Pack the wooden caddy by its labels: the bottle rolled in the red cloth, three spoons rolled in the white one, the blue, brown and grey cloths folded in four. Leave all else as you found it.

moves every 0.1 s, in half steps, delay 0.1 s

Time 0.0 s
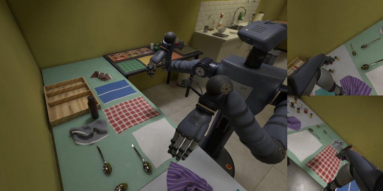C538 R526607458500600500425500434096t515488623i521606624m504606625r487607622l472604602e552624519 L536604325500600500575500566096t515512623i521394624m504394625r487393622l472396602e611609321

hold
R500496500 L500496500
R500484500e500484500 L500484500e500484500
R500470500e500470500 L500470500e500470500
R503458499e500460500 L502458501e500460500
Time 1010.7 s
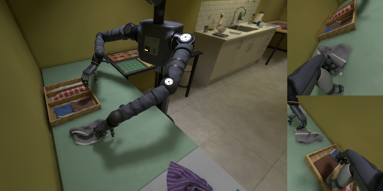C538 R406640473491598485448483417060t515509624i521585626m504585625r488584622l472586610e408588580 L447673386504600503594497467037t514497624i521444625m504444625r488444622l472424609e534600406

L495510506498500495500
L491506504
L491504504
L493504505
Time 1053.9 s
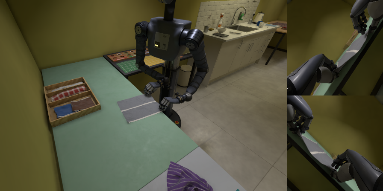C538 R512677491436565459456425450010t515534625i521559626m504559625r487560622l472561609e494648576 L537677446438567460572569503000t516457624i521444626m504449625r488453621l472451610e629633522

R497500510
R498500508e506498514
Re509498514
hold
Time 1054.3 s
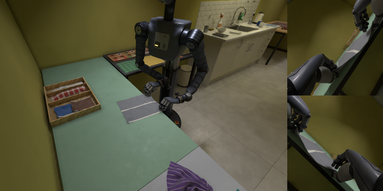C538 R512677492436564458456425451010t515534625i521559626m504559625r487560622l472561609e495648578 L537677446438567460573569503000t516457624i521444626m504449625r488453621l472451610e629633522

hold
Rt500505500i500495500m500496500r500495500l500495500
Rt500506500m500495500r500494500l500494500
Rt500506500i500494500m500495500r500494500l500494500
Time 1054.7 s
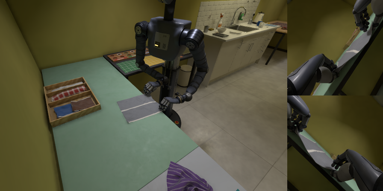C538 R512677492436564458457425451003t515538625i521556626m504556625r487556622l472557609e495648578 L537677446438567460573569503000t516457624i521444626m504449625r488453621l472451610e629633522

Rt500506500i500494500m500495500r500494500l501494500
Rt500506500i500494499m500495500r500494500l501494500
Rt500506499i499493498m500495500r500494500l501495500
Ri499495498m500499499
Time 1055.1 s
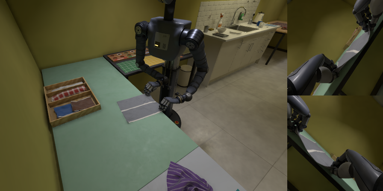C538 R512677492436564458457425451000t514540626i522552626m504551626r487548622l473550610e495648578 L537677446438567460573569503000t516457624i521444626m504449625r488453621l472451610e629633522

Rt502513495i499491497m500497498
Rt503522491i499487495m500495496
Rt503526488i498484493m501493496
hold
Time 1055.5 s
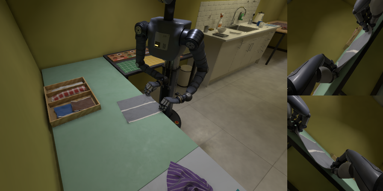C538 R512677492436564458457425451000t514542625i522551626m504551625r487547622l473549610e495648578 L537677446438567460573569503000t516457624i521444626m504449625r488453621l472451610e629633522

Ri497485494
Rt504524490m500493497
hold
hold
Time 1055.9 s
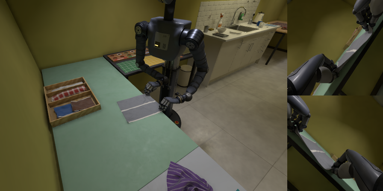C538 R512677492436564458457425451000t512542625i517552626m504551625r487547622l473549610e495648578 L537677446438567460573569503000t516457624i521444626m504449625r488453621l472451610e629633522

hold
hold
hold
hold
Rt505525489
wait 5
R496494498503502499500 L496492498502500501500
R493486496504502500500 L492484498504502502500
R489480494505502498500 L487476495506502501500t500492497i500506498m501502499
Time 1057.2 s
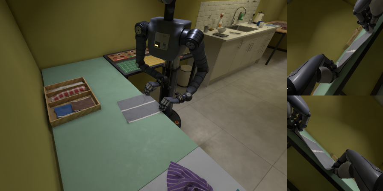C538 R511676492436565460456426450000t512542625i517552626m504551625r487547622l473549610e495648578 L536676446437567461572569503000t516457624i521444626m504449625r488453621l472451610e630633520

R486474493508504497500 L483472493506502501500
R484472492510504498500 L484470496506504501500t500490497m500503499
R484472492509504500500 L485468494508504502500t500489496i499507498
R484472492508502497500 L483468493507502499500
